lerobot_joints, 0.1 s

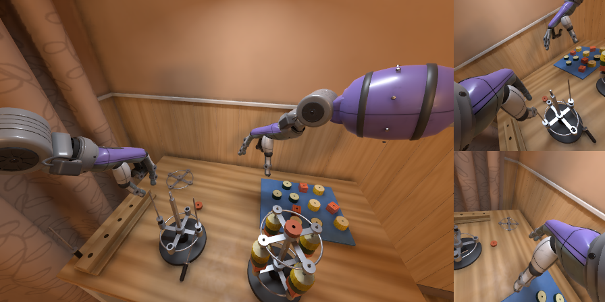R joints 127 43 -121 100 -73 35 -157, 510 -81 223, -14 22 -97, 85 53 0, 96, tips 15 -12 123, 24 104 125, 6 106 125, -10 40 66. L joints -16 111 25 132 83 -34 41, 397 193 234, 0 -19 -98, -92 39 -7, 10, tips 15 -29 124, 15 -65 125, 6 -44 74, -10 -40 66. Torso joints 517. Base. Camera 118 0 531, 82 0 -57, 0 -100 0
{"right_j1.pos": 126.8, "right_j2.pos": 42.9, "right_j3.pos": -120.6, "right_j4.pos": 99.6, "right_j5.pos": -73.3, "right_j6.pos": 34.9, "right_j7.pos": -157.4, "right_grip.pos": 100, "right_thumb_x.pos": 14.6, "right_thumb_y.pos": -12.4, "right_thumb_z.pos": 122.9, "right_index_x.pos": 23.6, "right_index_y.pos": 104.2, "right_index_z.pos": 124.8, "right_middle_x.pos": 6.3, "right_middle_y.pos": 106.5, "right_middle_z.pos": 125.3, "right_ring_x.pos": -9.9, "right_ring_y.pos": 40.4, "right_ring_z.pos": 65.9, "left_j1.pos": -15.7, "left_j2.pos": 111.5, "left_j3.pos": 25.1, "left_j4.pos": 131.6, "left_j5.pos": 83.5, "left_j6.pos": -34.0, "left_j7.pos": 40.7, "left_grip.pos": 10, "left_thumb_x.pos": 15.2, "left_thumb_y.pos": -29.5, "left_thumb_z.pos": 124.1, "left_index_x.pos": 15.4, "left_index_y.pos": -64.6, "left_index_z.pos": 125.5, "left_middle_x.pos": 6.1, "left_middle_y.pos": -43.5, "left_middle_z.pos": 73.9, "left_ring_x.pos": -9.8, "left_ring_y.pos": -40.3, "left_ring_z.pos": 65.9, "t1.pos": 517.4, "forward.pos": 0.0, "left.pos": 0.0, "turn_left.pos": 0.0}

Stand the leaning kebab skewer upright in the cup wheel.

{"right_j1.pos": 126.9, "right_j2.pos": 42.9, "right_j3.pos": -120.6, "right_j4.pos": 99.6, "right_j5.pos": -73.3, "right_j6.pos": 34.9, "right_j7.pos": -157.4, "right_grip.pos": 100, "right_thumb_x.pos": 14.7, "right_thumb_y.pos": -12.5, "right_thumb_z.pos": 123.1, "right_index_x.pos": 22.9, "right_index_y.pos": 106.0, "right_index_z.pos": 124.3, "right_middle_x.pos": 6.3, "right_middle_y.pos": 106.6, "right_middle_z.pos": 125.3, "right_ring_x.pos": -9.9, "right_ring_y.pos": 40.4, "right_ring_z.pos": 65.7, "left_j1.pos": -12.3, "left_j2.pos": 110.5, "left_j3.pos": 25.7, "left_j4.pos": 131.6, "left_j5.pos": 91.2, "left_j6.pos": -36.1, "left_j7.pos": 30.9, "left_grip.pos": 10, "left_thumb_x.pos": 15.4, "left_thumb_y.pos": -30.0, "left_thumb_z.pos": 124.1, "left_index_x.pos": 15.2, "left_index_y.pos": -64.5, "left_index_z.pos": 125.5, "left_middle_x.pos": 5.8, "left_middle_y.pos": -43.0, "left_middle_z.pos": 73.6, "left_ring_x.pos": -9.8, "left_ring_y.pos": -40.1, "left_ring_z.pos": 65.3, "t1.pos": 517.4, "forward.pos": 0.0, "left.pos": 0.0, "turn_left.pos": 0.0}
